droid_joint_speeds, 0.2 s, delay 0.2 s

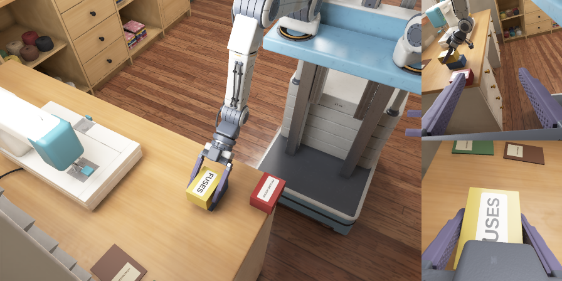R joints 3 61 107 -4 -41 1, 869 -202 853, 79 1 -61, 1 -100 0, 73. L joints 51 39 127 44 82 0, 524 220 1040, 12 -94 -31, -98 -6 -18, 80. Torso joints 755. Camera 1248 100 1651, -53 -37 -76, -52 85 -5

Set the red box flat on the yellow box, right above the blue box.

[0.00, -0.13, 0.19, 0.00, -0.06, -0.01, 0.00, 0.00, 0.00, 0.00, 0.00, 0.00, 0.00, 0.00, 0.001]
